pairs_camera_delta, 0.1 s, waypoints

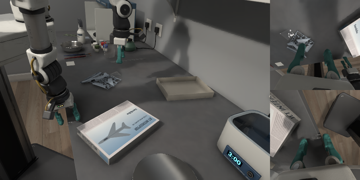R -232 99 624, 12 81 58, -96 24 -15, 42. L -61 -140 761, -7 85 53, -11 52 -85, 51. Camera 1215, 7 -85 -53

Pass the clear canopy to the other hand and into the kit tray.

R: position x=-2 y=+3 z=+4 rotation rx=-0.8 ry=+2.3 rz=+1.2 grip=+3 | L: position x=+1 y=+0 z=+1 rotation rx=-0.1 ry=-0.2 rz=+0.2
